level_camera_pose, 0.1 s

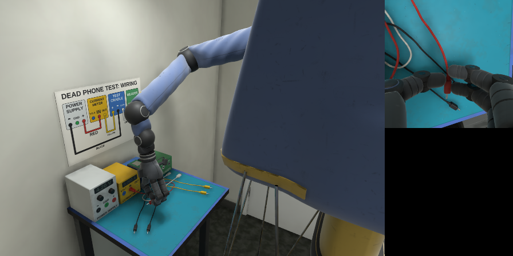R -137 606 775, 13 98 -12, 66 -17 -73, 4, tips 0 -16 158, 15 7 160, -15 14 161. Camera 660, 0 35 94, 100 -1 0
R466652444513598488566483427004t500500500i500500500m500500500

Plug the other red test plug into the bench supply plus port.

R462651442513598484553480418000t500504498i500497498m500496498
